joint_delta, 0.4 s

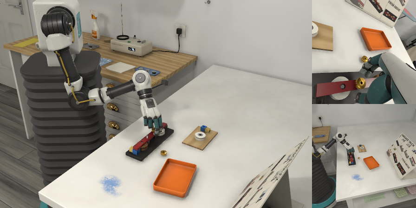R joints 7 3 104 -31 -95 63, 412 -343 63, 1 0 -100, 35 -94 0, 39, tips 15 20 124, 24 74 125, 6 74 125, -10 41 66, -21 39 60. Torso joints 441. Base. Camera 364 -1542 825, 4 88 -47, 100 -4 1

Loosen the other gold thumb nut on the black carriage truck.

R568477407437393684501t500500500m500500500r500500500l500500500 B500500500
